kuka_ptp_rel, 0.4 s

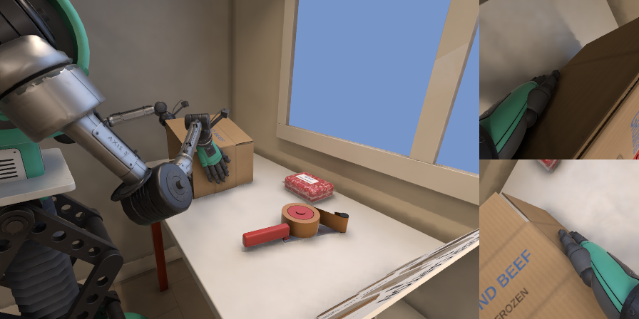R joints 30 11 -46 95 25 -72 138, 503 88 132, 28 86 -43, 33 -51 -80, 30, tips 56 104 74, 27 144 96, 5 154 101, -18 146 97, -40 123 85. L joints 18 35 -12 93 61 -75 89, 515 205 125, 11 -90 -42, -41 -42 81, 26, tips 56 -104 74, 25 -136 105, 5 -153 102, -18 -145 97, -40 -123 85. Torso joints 348. Base. Camera 39 -647 435, 61 72 -34, 77 -64 1

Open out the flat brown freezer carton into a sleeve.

R: PTP_REL {A1 -0.91, A2 2.63, A3 1.71, A4 3.39, A5 1.63, A6 -1.42, A7 -0.89}
R: GRIP(29.5)
R: SET_thumb({thumb_x -1.4, thumb_y -0.3, thumb_z -0.3})
R: SET_index({index_x 0.0, index_y -0.7, index_z 1.1})
R: SET_ring({ring_x 0.1, ring_y -1.2, ring_z 0.9})
L: PTP_REL {A1 -0.43, A2 0.30, A3 1.01, A4 -4.88, A5 1.76, A6 1.86, A7 -5.24}
L: GRIP(29.0)
L: SET_thumb({thumb_x -1.0, thumb_y -1.0, thumb_z -0.1})
L: SET_index({index_x 0.8, index_y -6.0, index_z -6.0})
